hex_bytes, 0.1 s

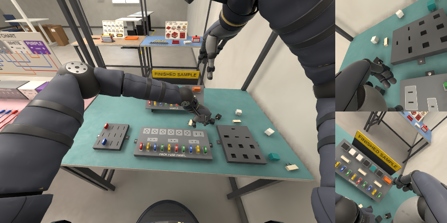R 124 156 362, 0 100 0, 0 0 100, 96, tips 15 -12 123, 21 106 124, 4 106 125, -13 107 122, -28 104 102. L 163 448 355, 0 100 0, -93 0 -37, 41, tips 15 -19 124, 24 -75 126, 7 -74 125, -10 -40 66, -21 -39 59. Base. Head 0 45. Camera 555, 0 71 71, 100 0 0

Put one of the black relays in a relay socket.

8008008008008008000008008008008008008008008008008008008008008008007877998158077F874894B800800800800800800800800800800800800800800800800800800800800
